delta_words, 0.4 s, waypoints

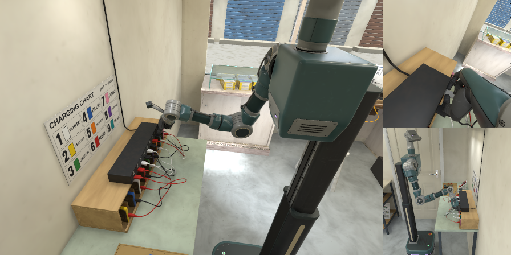R -150 605 893, -37 93 -5, 2 7 100, 4, tips 16 33 106, 18 60 108, 7 45 63, -10 43 56, -22 42 51. Base. Camera 731, 2 54 84, 100 -3 0

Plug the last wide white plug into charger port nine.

R left 4 up 1 near 1 tipaway 0 close 4t502511495i502490495m500500500r500500500l501499500 B500500500
